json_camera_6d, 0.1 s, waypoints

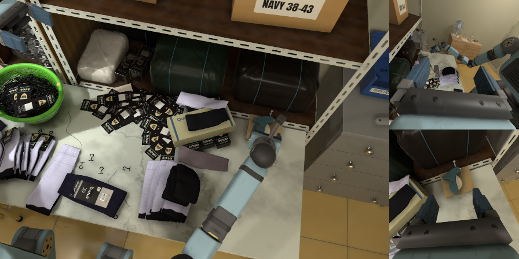R 241 19 1137, 24 -34 91, 94 33 -12, 72. L -392 -241 813, 91 41 -8, -38 75 -54, 94. Camera 1170, 4 -45 -89
{"right": {"position": [0.241, 0.019, 1.137], "rotation": [0.258, -0.883, -0.392, 0.937, 0.328, -0.123], "gripper": 0.072}, "left": {"position": [-0.392, -0.241, 0.813], "rotation": [0.155, -0.519, -0.840, -0.385, 0.752, -0.535], "gripper": 0.094}}

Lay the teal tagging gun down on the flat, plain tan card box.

{"right": {"position": [0.241, 0.019, 1.132], "rotation": [0.258, -0.885, -0.389, 0.938, 0.326, -0.120], "gripper": 0.072}, "left": {"position": [-0.391, -0.241, 0.813], "rotation": [0.155, -0.519, -0.840, -0.384, 0.752, -0.536], "gripper": 0.094}}
